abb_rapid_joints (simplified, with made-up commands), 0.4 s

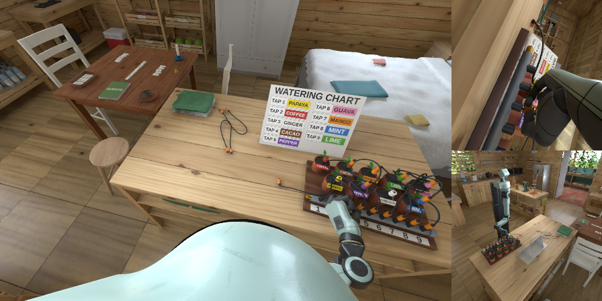R joints 65 -2 105 76 -65 -148, 482 -380 895, 75 -62 -24, 66 74 12, 0, tips 16 41 128, 26 67 131, 9 54 76, -14 52 67. Torso joints 602. Base. Camera 102 19 1575, 59 15 -79, 25 -97 0
MoveAbsJ [65.5,-1.6,105.4,75.9,-65.5,-147.8], v10, fine, tool0;
g_MoveTo 0.0;
Set_thumb [16.5,41.4,128.3];
Set_index [25.6,67.0,131.4];
Set_middle [8.5,53.8,76.0];
Set_ring [-14.1,51.9,67.2];
Set_torso [602.1];
Set_base [0.0,0.0,0.0];

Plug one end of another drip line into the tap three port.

MoveAbsJ [65.4,-1.6,104.7,76.0,-65.3,-148.3], v10, fine, tool0;
Set_thumb [19.6,51.1,123.7];
Set_index [26.9,56.9,125.6];
Set_middle [8.5,53.8,75.9];
Set_ring [-14.1,51.9,67.1];
